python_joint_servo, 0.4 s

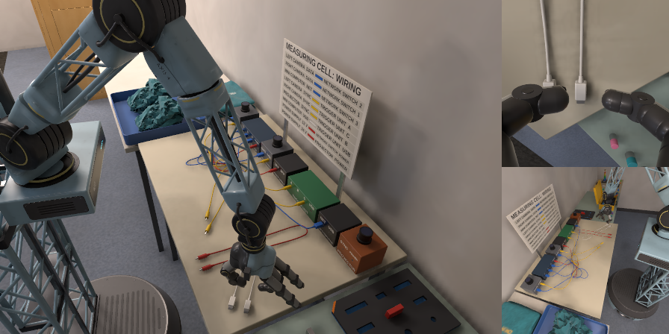R joints 32 44 0 115 1 21 -5, 552 -307 61, 0 0 -100, 89 -46 -1, 31, tips 0 -28 158, 30 125 157, 0 26 160, -30 125 157. Torso joints 606. Base. Camera 413 -843 909, 19 76 -62, 97 -23 1
arm.servo_j([0.553, 0.770, -0.006, 2.011, 0.015, 0.366, -0.092])
arm.gripper.move(0.031)
arm.move_thumb(0.000, -0.028, 0.158)
arm.move_index(0.030, 0.125, 0.157)
arm.move_middle(0.000, 0.026, 0.160)
arm.move_ring(-0.030, 0.125, 0.157)
torso.move(0.606)
base.move(0.000, 0.000, 0.000)

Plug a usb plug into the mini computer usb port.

arm.servo_j([0.551, 0.788, -0.009, 2.010, 0.013, 0.345, -0.092])
arm.gripper.move(0.032)
arm.move_index(0.030, 0.125, 0.156)
arm.move_middle(0.000, 0.027, 0.160)
arm.move_ring(-0.030, 0.124, 0.157)
